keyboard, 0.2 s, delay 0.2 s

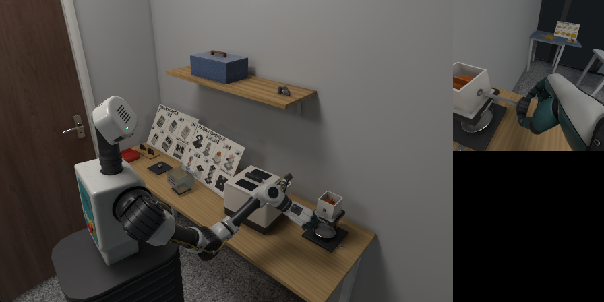R 334 860 980, 46 84 28, 70 -15 -69, 19, tips 16 23 124, 16 69 125, 7 45 63, -10 43 56, -22 42 51. Base. Camera 1804, 0 48 88, 100 0 0

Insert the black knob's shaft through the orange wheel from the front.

> d4 f1 w3 q1 x15
